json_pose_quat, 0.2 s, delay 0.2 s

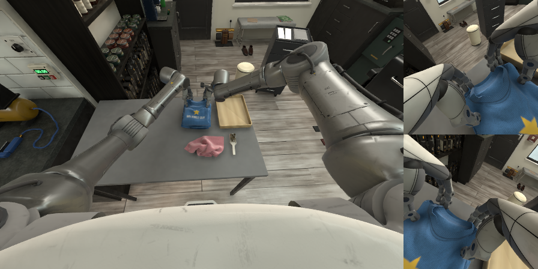R 763 -64 65, -18 22 -96, 98 4 -18, 56, tips 13 15 134, 25 87 135, 7 87 136, -11 88 131. L 771 45 65, -26 -16 -95, -94 27 22, 57, tips 13 -14 134, 25 -87 136, 7 -88 135, -11 -89 131. Base. Camera 127 -4 682, 54 -3 -84, -5 -100 0
{"right": {"position": [0.763, -0.064, 0.065], "rotation": [0.142, -0.694, -0.706, -0.014], "gripper": 0.056, "thumb": [0.013, 0.015, 0.134], "index": [0.025, 0.087, 0.135], "middle": [0.007, 0.087, 0.136], "ring": [-0.011, 0.088, 0.131]}, "left": {"position": [0.771, 0.045, 0.065], "rotation": [0.155, 0.603, -0.783, -0.018], "gripper": 0.057, "thumb": [0.013, -0.014, 0.134], "index": [0.025, -0.087, 0.136], "middle": [0.007, -0.088, 0.135], "ring": [-0.011, -0.089, 0.131]}, "base": [0.000, 0.000, 0.000]}

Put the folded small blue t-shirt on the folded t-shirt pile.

{"right": {"position": [0.768, -0.063, 0.065], "rotation": [0.137, -0.693, -0.707, -0.025], "thumb": [0.012, 0.015, 0.134], "index": [0.025, 0.088, 0.135]}, "left": {"position": [0.776, 0.043, 0.066], "rotation": [0.148, 0.602, -0.784, -0.007], "gripper": 0.056, "thumb": [0.013, -0.015, 0.135], "middle": [0.007, -0.087, 0.136], "ring": [-0.011, -0.088, 0.131]}}
